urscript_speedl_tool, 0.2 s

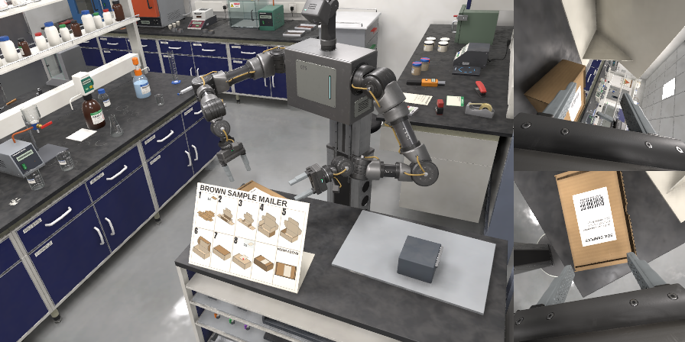R -159 960 1489, 29 93 -24, -71 4 -70, 85. L 60 959 1338, -92 24 -32, -23 -97 -9, 71. Base. Camera 1995, -5 54 84, 100 9 0

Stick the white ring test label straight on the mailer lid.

speedl(in_tool([-0.055, -0.013, -0.099, 0.00, 0.00, 0.00]), a=5) # right
rq_move(37) # right
speedl(in_tool([0.113, 0.034, -0.052, 0.01, 0.00, -0.01]), a=5) # left
rq_move(59) # left
set_base([0.000, 0.000, 0.00])
